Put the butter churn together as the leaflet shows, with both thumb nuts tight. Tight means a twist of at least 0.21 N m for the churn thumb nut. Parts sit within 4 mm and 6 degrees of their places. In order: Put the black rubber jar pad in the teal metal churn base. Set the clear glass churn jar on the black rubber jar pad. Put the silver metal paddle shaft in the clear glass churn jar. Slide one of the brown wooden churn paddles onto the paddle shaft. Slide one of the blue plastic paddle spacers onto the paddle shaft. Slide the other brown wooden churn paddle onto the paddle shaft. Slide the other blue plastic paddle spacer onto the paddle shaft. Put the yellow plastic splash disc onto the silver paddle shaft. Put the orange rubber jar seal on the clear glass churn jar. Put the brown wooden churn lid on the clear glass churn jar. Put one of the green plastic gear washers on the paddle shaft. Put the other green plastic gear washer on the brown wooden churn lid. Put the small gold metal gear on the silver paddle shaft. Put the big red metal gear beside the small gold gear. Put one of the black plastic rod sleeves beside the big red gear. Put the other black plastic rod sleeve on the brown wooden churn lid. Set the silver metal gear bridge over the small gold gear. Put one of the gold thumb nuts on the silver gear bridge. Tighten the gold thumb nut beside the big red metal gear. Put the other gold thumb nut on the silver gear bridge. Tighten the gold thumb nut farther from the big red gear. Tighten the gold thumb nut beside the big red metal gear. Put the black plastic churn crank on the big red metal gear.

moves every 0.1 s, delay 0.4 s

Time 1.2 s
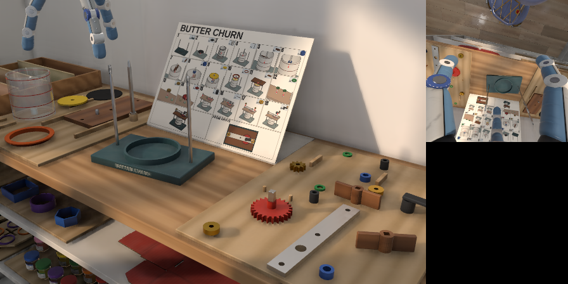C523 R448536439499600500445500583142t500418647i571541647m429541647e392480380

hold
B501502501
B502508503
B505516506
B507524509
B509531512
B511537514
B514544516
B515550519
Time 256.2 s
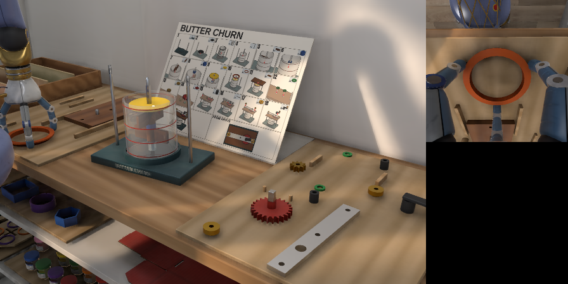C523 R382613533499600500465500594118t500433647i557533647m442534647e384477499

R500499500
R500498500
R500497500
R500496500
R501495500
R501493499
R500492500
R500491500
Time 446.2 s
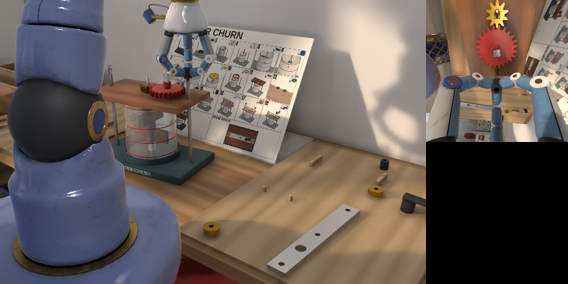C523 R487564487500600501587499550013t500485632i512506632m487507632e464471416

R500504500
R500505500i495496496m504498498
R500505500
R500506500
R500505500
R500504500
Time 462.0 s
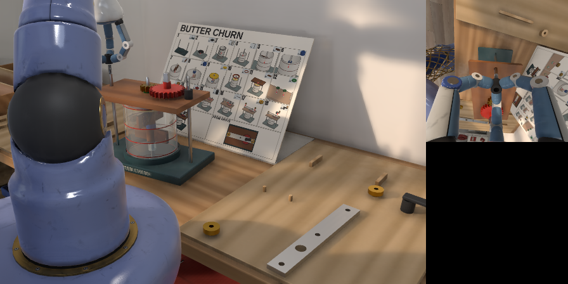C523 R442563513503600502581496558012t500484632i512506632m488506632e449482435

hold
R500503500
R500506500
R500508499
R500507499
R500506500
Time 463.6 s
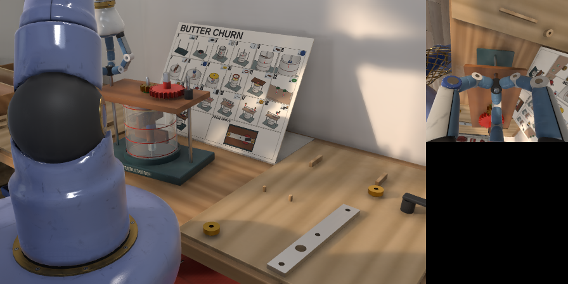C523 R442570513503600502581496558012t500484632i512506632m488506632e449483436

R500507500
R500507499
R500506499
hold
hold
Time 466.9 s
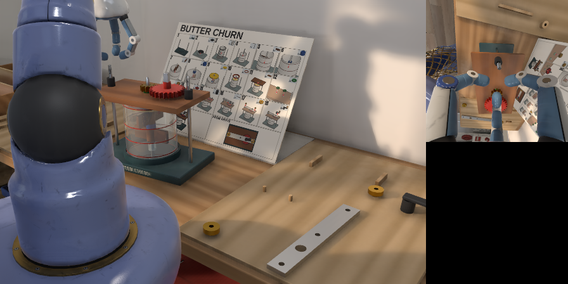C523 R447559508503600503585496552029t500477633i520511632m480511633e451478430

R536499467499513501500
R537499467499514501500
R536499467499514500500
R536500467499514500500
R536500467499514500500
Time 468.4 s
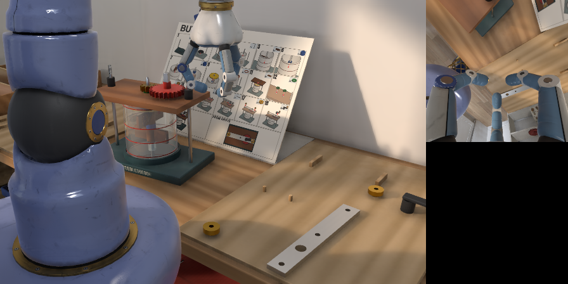C523 R501564457500600501598500482034t500475633i522512633m478512633e461465396

R531523472500512499500t500496500i504502500m496502500
R531523472500511499500t500499500i501501500m499501500
R531523472500511499500t500496501i504503502m496503502
R530523472500511499500t500497502i503502502m497502502
R530523472500511499500t500495504i505503505m495503505
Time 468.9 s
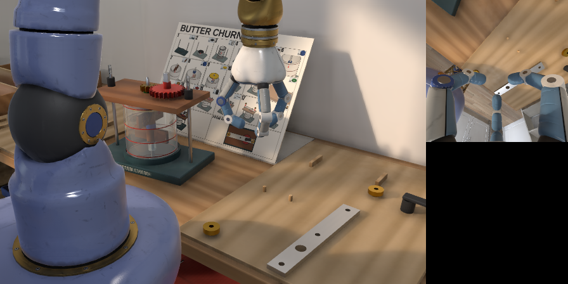C523 R519577439500600500591500458042t500471633i525515633m475514633e467466400

R530522473500511499500t500498503i503501503m497501503
R526522476500510500500t500497504i503502504m497502505
R520522481500509500500t500498502i502501502
R513522488m499501502
R507523494500502499500
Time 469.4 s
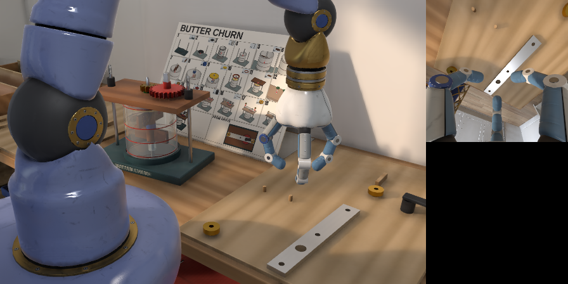C523 R535590424500600501580500440054t500466636i530518637m470518636e479471406

R502521497
R499518499t500499501
R499514500
R500510500t500499501
R500505500
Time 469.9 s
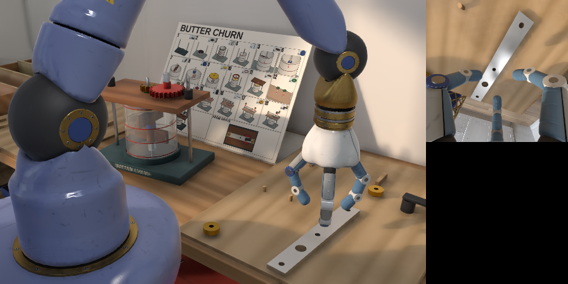C523 R543602416500600501573500432059t500463638i533519639m467519640e491478410

hold
hold
R500503500
R500508500
R500510500
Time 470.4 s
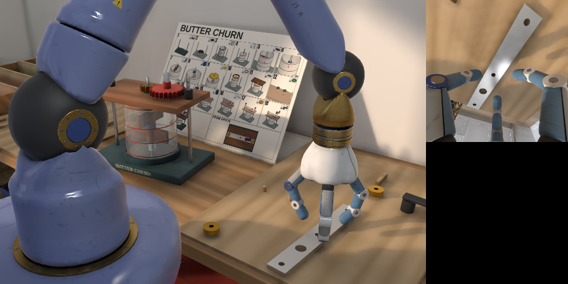C523 R543609416501600501573500431060t500462640i533519639m467519640e496481412

R500511501
R500510500
R500508500t500501499i499499500
R500505500i499499499m501499499
R500503500t500502497i498499497m502499497
R500503500t500502499i497498499m503498499
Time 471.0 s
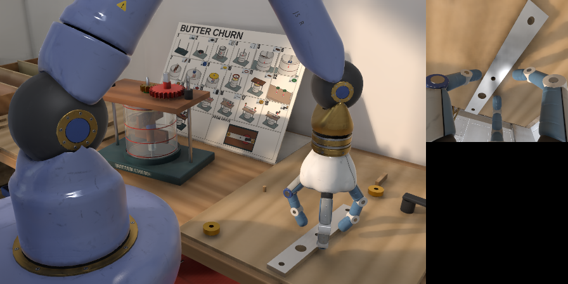C523 R543613416501600501573500432060t500462640i533519639m467519640e498483413

R500503500t500504499i494497499m506497499
R500503500t500506499i492496498m507496499
R500504500
Rt500504499i496497498m505497499
Rt500503498i498498498m503498498
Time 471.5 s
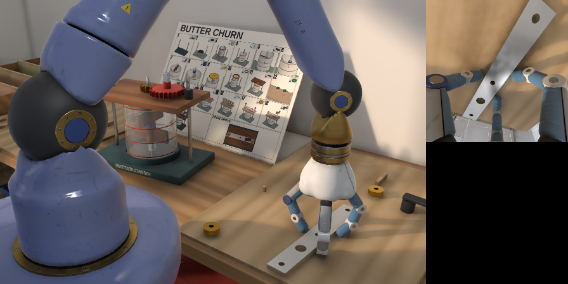C523 R543615416501600500573500431056t500464638i531518638m469518638e500485413

Ri498498498
Rt500504497i496497494m504497494
Rt500506495
Rt500509494i493495493m507495493
R500501500t500511494i493494495m508494495
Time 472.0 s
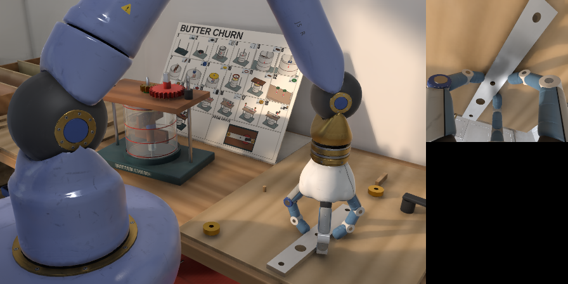C523 R543616416500600501573500432044t500468636i524515636m475515636e501485413

Ri493493495m507494495
R500501500t500511496i493493496m507493496
hold
hold
hold
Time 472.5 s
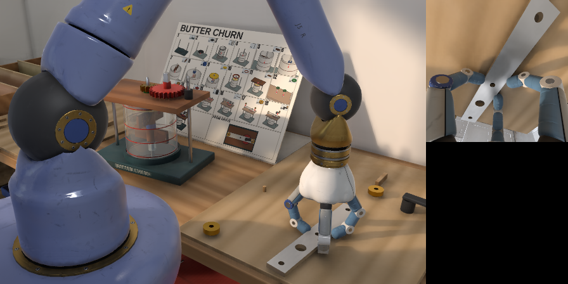C523 R543617416501600501573500432037t500469632i520515630m480515630e501485413

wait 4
R500499500
R500498500
R501497500
R500495500
R500494500
R500494500
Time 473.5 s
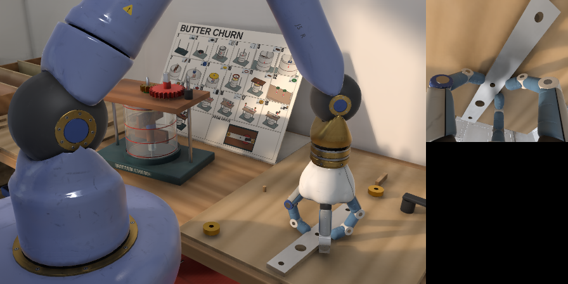C523 R543617416501600501573500432034t500470633i517515629m483515629e501485413

R500495500
R500496500
hold
R500498500
hold
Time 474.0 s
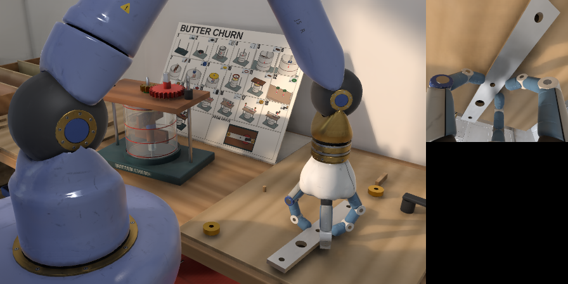C523 R543615416501600501573500431034t500469633i516515629m483515629e500484413

hold
hold
hold
hold
hold
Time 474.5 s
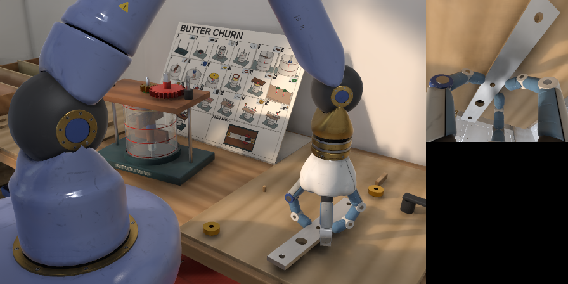C523 R543614416501600501573500432034t500469633i516515629m483515629e499483413

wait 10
Rt500511495i497492497
hold
hold
hold
hold
hold
R500495500
R500491500
R500488500
R500486500
R500483500
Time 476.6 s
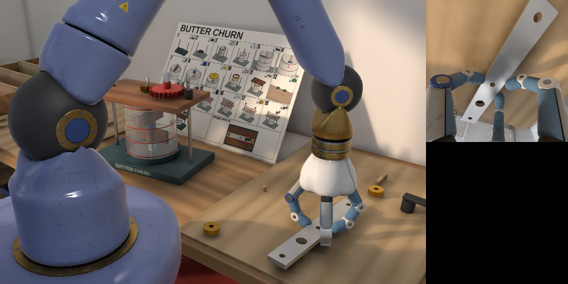C523 R543614416501600501573500432034t500470633i516515630m483515629e499483413

R500481500
R499479501
R498478502
R497477503499497500500
R495477505500494500500
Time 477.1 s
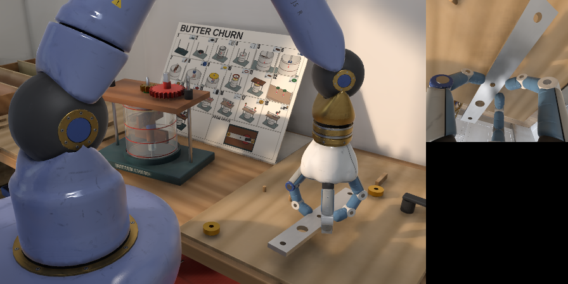C523 R543607416501600501573500432034t500470633i516515630m483515629e494480411

R491477508500490500500
R488477511500487500500
R487477514500486501500
R486477514500486501500
R486478513500486500500
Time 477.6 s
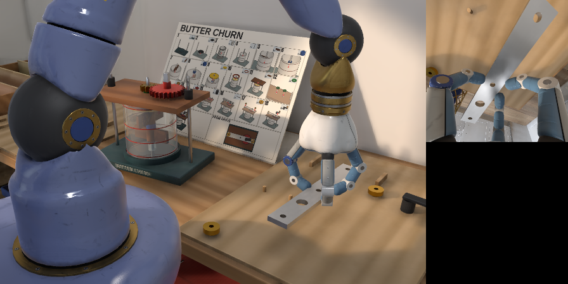C523 R542595418501600501576500435034t500470633i516515630m483515629e486474408

R485478513500485500500
R485477514500485501500
R486477515500486501500
R487478514500486500500
R486478514500485500500
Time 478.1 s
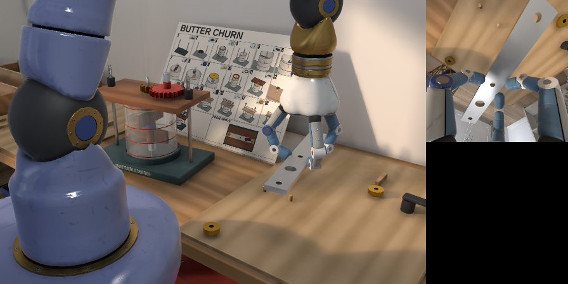C523 R535583424501600501590499456034t500470633i516515630m483515629e476469402

R485478515500485501500
R485479516500486501500
R484482516500486500500
R483484517500486500500
R482485519500486500500
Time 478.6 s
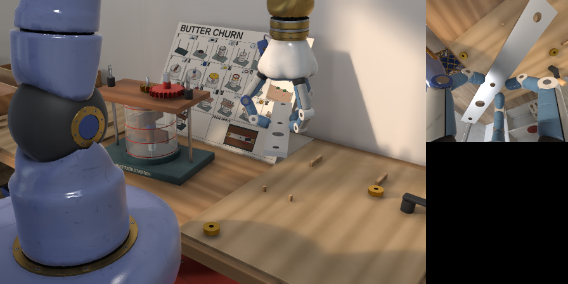C523 R527571432501600501599499483033t500470633i516515630m484515629e468466396

R481487520500486501500
R480490520500487501500
R480491521501487500500
R479493523501487500500
R478495525500488500500
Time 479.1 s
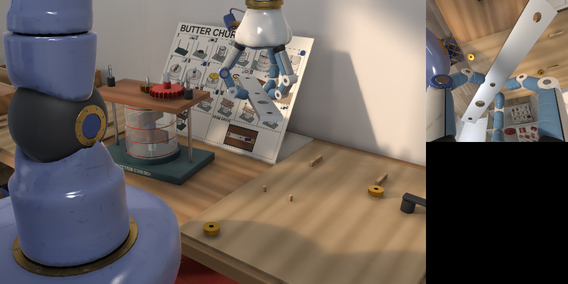C523 R518561441501600501599499510033t500470633i516515630m484515629e463465393

R477498526500488500500
R477499526501488500500
R476499525501488500500
R476500526501487500500
R476500527501487500500
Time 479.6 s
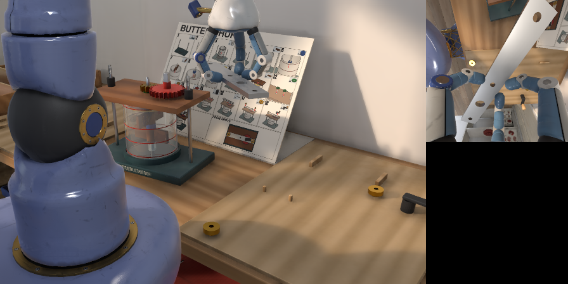C523 R509557452501600501595499532033t500470633i516515630m484515629e461465394

R476500527501488500500
R476499526501488500500
R476499526502488500500
R476499526501488501500
R477499525501488500500
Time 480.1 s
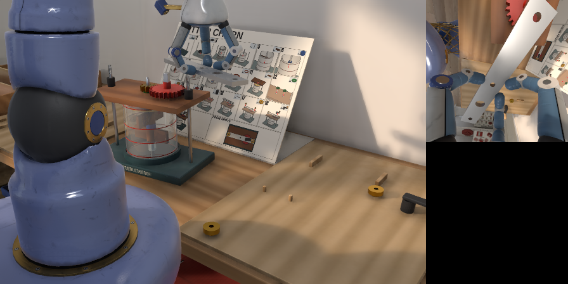C523 R495557468501600502583498556033t500470633i516515630m484515629e461466400

R477499525501488500500
R478500523501489500500
R480500522501490500500
R483500520501490500500i496493496m502492497e495505514
R484500517501491500500
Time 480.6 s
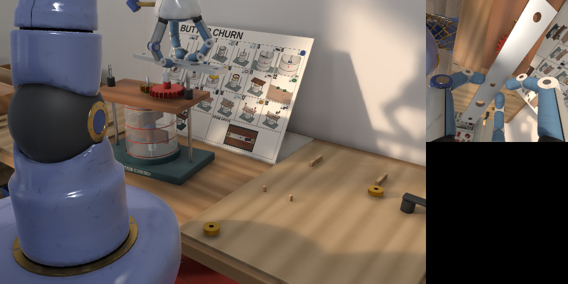C523 R482557483501600504568497573033t500470633i516515630m484515629e461468408

R485501515501493500500
R487503513
R489504512i497493497m503493497
R491505509
R492505507
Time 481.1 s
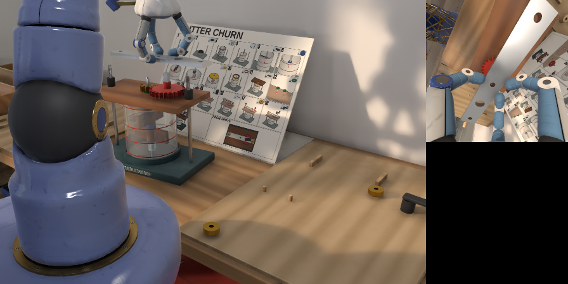C523 R472557495500600505553496585033t500470633i516515630m484515629e459471416

R494504506
R496502505
hold
hold
hold
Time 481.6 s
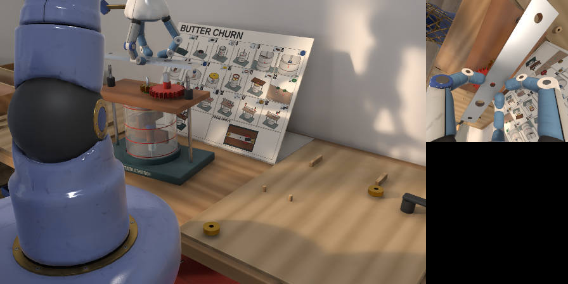C523 R466560501500600505550496586033t500470633i516515630m483515630e458473422

R500501500
R500503500501500500500
R500504499
R500503499501499499500
R500504499501499499500
R500503499
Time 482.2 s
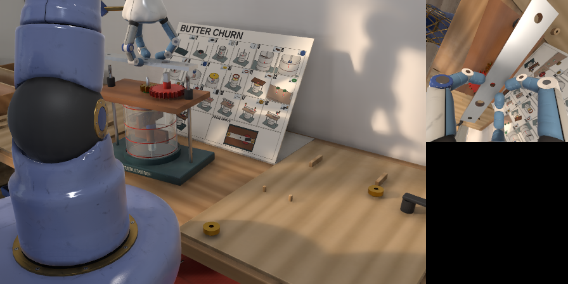C523 R465561502500600505550495586033t500470633i516515630m483515630e458474423

R500501499501500500500
R500500500
hold
hold
R500500500
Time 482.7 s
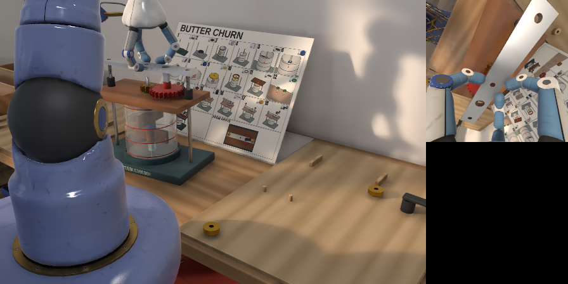C523 R465563502501600507549493587033t500470633i515515630m483515630e458474422

R500502499
R500503499
R500502500
R500502500
R500502500
hold
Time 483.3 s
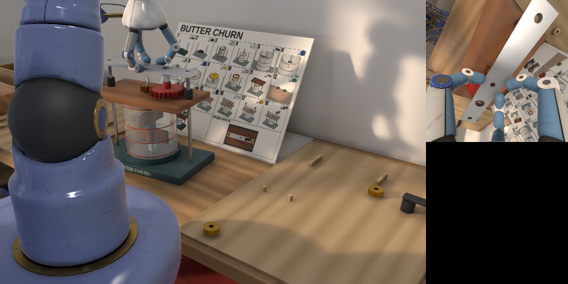C523 R465564502501600508549493587033t500470633i515515630m483515630e458473422

hold
hold
R500501500i498492496m504493496
R500502500
R500503500
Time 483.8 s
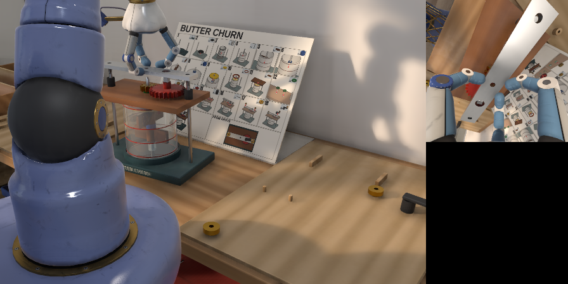C523 R465565502501600508549493587033t500470633i515515630m483515630e458474423

R500503500
R500503500
R500502499
R500502499
R500503499
hold
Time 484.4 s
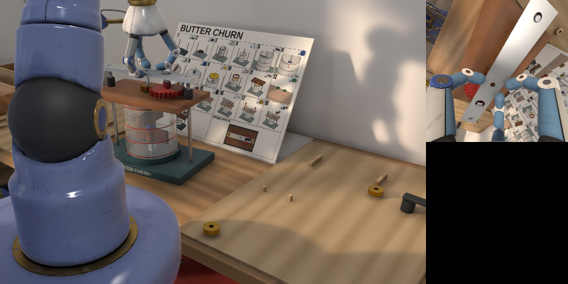C523 R465567502501600508549493587033t500470633i516515630m484515630e458474423

hold
hold
R500500500
R500502500
R500503500
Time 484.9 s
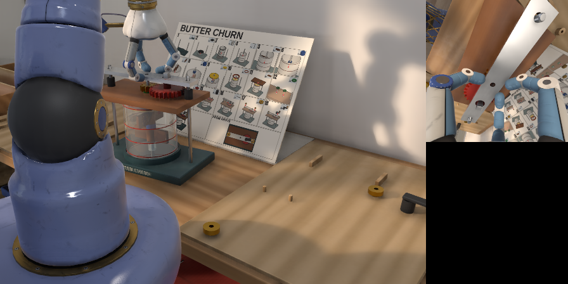C523 R465569502501600508549493587033t500470633i516515630m484515630e458474424

R500502500
R500501500
hold
hold
hold
R500500500500501500500
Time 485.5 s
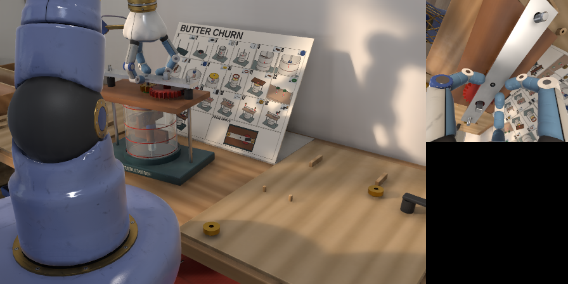C523 R465570502501600508549493587033t500470633i516515630m484515629e458475424

hold
hold
R500501500
R500502500
hold
R500502500m502493497
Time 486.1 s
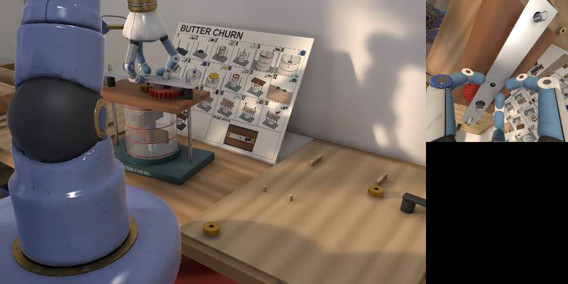C523 R465570502501600508550493586033t500470633i516515630m484515629e458475424

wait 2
R500501500
R500500500
R500499500
R500498500
hold
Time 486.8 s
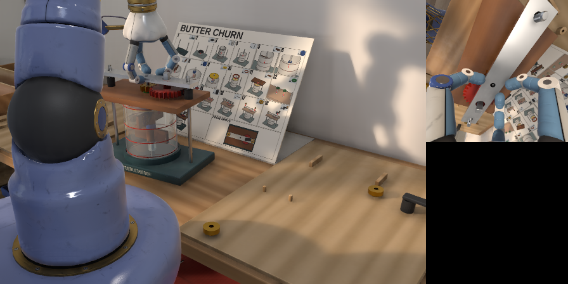C523 R465570502501600508550493586033t500470632i516515629m484515629e458475424

R500498500
hold
hold
hold
R501498500500501500500
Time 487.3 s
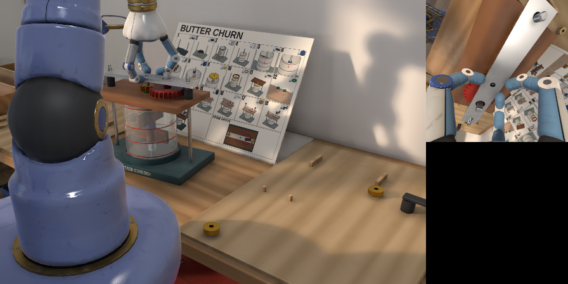C523 R465569502501600508550493586033t500470633i516515629m484515629e458475424

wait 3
R500500499i497493497m502492498
hold
R500501499
hold
R500501500
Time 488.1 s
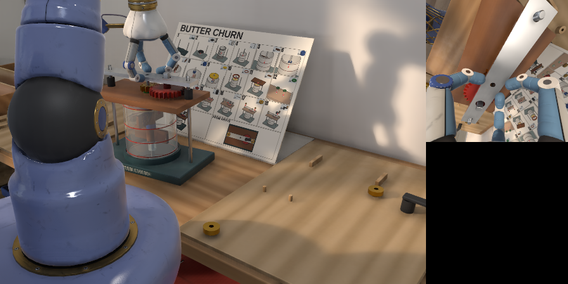C523 R465569502501600508551493586033t500470633i516515629m484515629e458474424

R500502500
hold
hold
hold
hold
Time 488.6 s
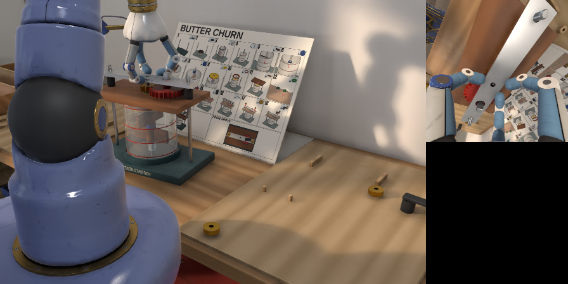C523 R465570502501600508551493586033t500470633i516515630m484515630e458474424

R500500499501500501500
hold
hold
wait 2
R500500500
hold
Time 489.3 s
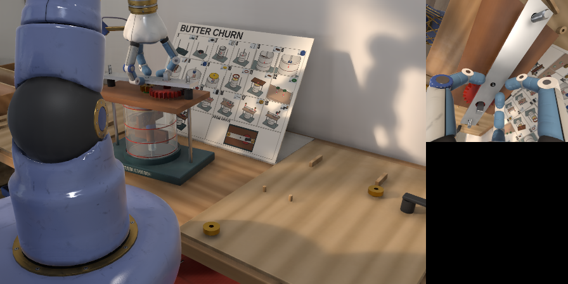C523 R465570502501600508551492586033t500470633i516515630m484515630e458474424

hold
R500500501
R501501501
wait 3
R500500500
hold
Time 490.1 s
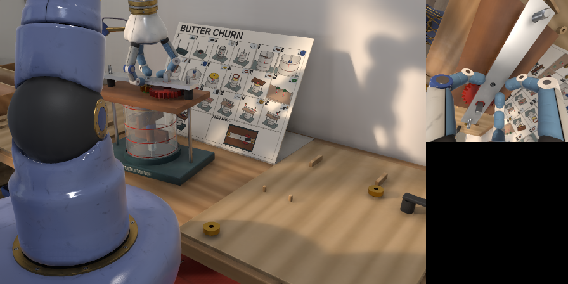C523 R465571502501600508551492586033t500470633i516515630m484515630e458475424

R499501499
R499501499
hold
R500500500m502492496
hold
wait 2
